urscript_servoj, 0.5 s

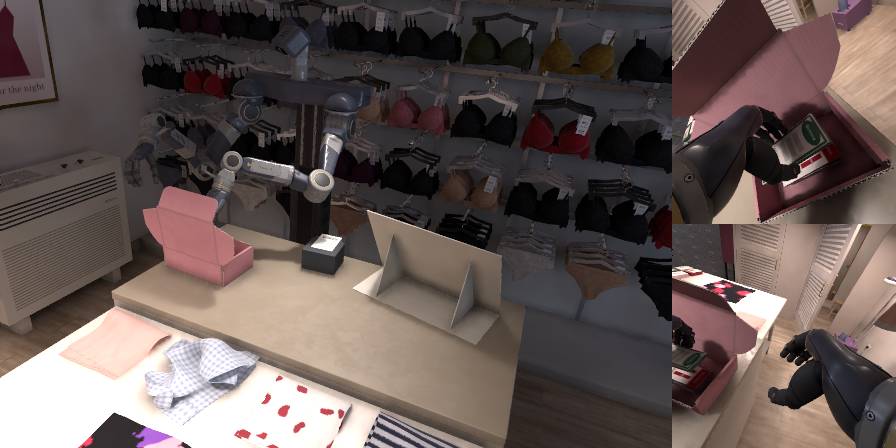R joints 37 44 -20 91 45 -84 6, 591 -267 237, 17 42 -89, 98 -2 18, 52, tips 15 13 124, 20 81 125, 4 81 125, -12 81 121, -27 83 109. L joints 7 60 -62 71 24 -79 51, 611 -2 129, 0 0 -100, -100 3 0, 50, tips 16 -13 125, 21 -78 125, 4 -78 125, -12 -74 122, -28 -74 109. Torso joints 655. Base. Camera 1718 936 820, -83 -36 -41, -43 90 7
servoj([0.6448, 0.7643, -0.3454, 1.5826, 0.7821, -1.4721, 0.1098]) # right
rq_move(116) # right
set_thumb([0.015, 0.013, 0.124]) # right
set_index([0.020, 0.081, 0.125]) # right
set_middle([0.004, 0.081, 0.125]) # right
set_ring([-0.012, 0.081, 0.121]) # right
set_little([-0.027, 0.083, 0.109]) # right
servoj([0.1158, 1.0533, -1.0876, 1.2443, 0.4128, -1.3807, 0.8860]) # left
rq_move(123) # left
set_thumb([0.016, -0.013, 0.125]) # left
set_index([0.021, -0.078, 0.125]) # left
set_middle([0.004, -0.078, 0.125]) # left
set_ring([-0.012, -0.074, 0.122]) # left
set_little([-0.028, -0.074, 0.109]) # left
set_torso([0.655])
set_base([0.000, 0.000, 0.0000])

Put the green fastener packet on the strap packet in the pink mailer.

servoj([0.6446, 0.7658, -0.3452, 1.5830, 0.7823, -1.4732, 0.1108]) # right
rq_move(115) # right
set_index([0.021, 0.080, 0.125]) # right
set_middle([0.004, 0.080, 0.125]) # right
servoj([0.1230, 0.9661, -1.1432, 1.1836, 0.3512, -1.2549, 0.9186]) # left
rq_move(162) # left
set_thumb([0.016, -0.026, 0.123]) # left
set_index([0.021, -0.070, 0.124]) # left
set_middle([0.004, -0.073, 0.124]) # left
set_little([-0.027, -0.074, 0.109]) # left
